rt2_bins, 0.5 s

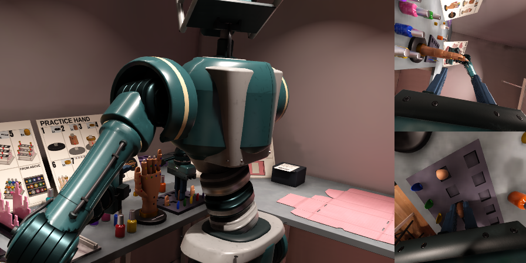R 375 -306 30, 0 0 -100, 98 -19 0, 15. L 291 43 182, 38 -93 0, 0 0 100, 56. Base. Camera -479 772 527, 58 -79 -18, -79 -60 7

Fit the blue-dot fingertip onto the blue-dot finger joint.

0 129 132 167 128 128 128 237 128 128 128 128 128 128 125 128 128 128
